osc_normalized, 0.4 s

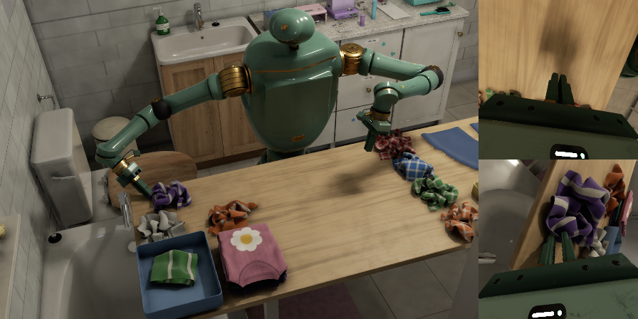R 283 -648 23, 48 54 -69, 46 51 73, 14. L 445 164 138, 9 -26 -96, -100 0 -9, 4. Base. Camera 1736 -585 1243, -77 16 -62, 26 96 -7

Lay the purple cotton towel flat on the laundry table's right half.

[0.004, 0.005, -0.027, -0.003, -0.007, 0.000, 0.88, 0.000, 0.000, 0.000, 0.000, 0.000, 0.000, 0.88, 0.000, 0.000, 0.000]
